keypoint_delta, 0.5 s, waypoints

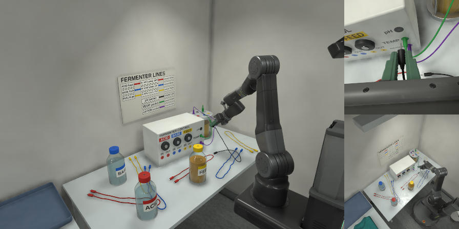R 260 548 1307, -56 69 47, 79 25 57, 12. Base. Camera 1537, -1 33 94, 100 3 0

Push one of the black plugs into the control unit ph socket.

R495502499508501507489495493 B500500500
